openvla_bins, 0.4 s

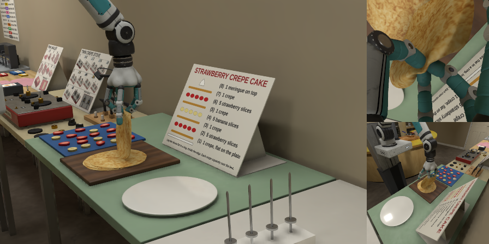R -173 -27 1618, 6 96 26, 99 -10 14, 4, tips 0 -18 132, 90 -30 145, 7 -2 135, -6 -1 135, -90 -29 145. Base. Camera 544, -6 -96 -26

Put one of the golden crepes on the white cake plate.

138 134 82 134 214 151 0 128 128 128 129 128 128 128 128 128 128 128 128 127 127 127 128 128 128
